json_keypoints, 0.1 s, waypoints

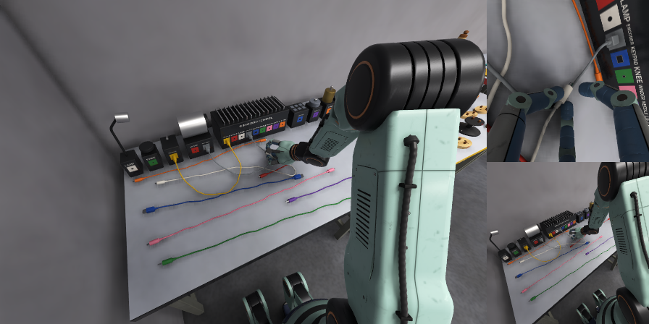R 532 -131 20, 73 20 -66, 54 -75 38, 20, tips 0 -14 146, 21 12 147, -14 7 148. Base. Camera 53 181 593, 62 -24 -75, -37 -93 0
{"arm": {"points": [444.2, -154.6, 98.9, 520.7, -115.7, 12.7, 542.7, -146.0, 27.9], "thumb": [0.0, -14.4, 146.3], "index": [21.4, 12.3, 146.9], "middle": [-14.1, 6.5, 147.6]}, "base": [0.0, 0.0, 0.000]}

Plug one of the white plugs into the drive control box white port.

{"arm": {"points": [444.2, -154.7, 103.0, 520.5, -115.5, 16.5, 542.9, -146.4, 32.1], "thumb": [0.0, -14.1, 146.7], "index": [21.5, 12.3, 146.8], "middle": [-15.9, 3.9, 147.5]}, "base": [-0.5, -0.3, 0.000]}
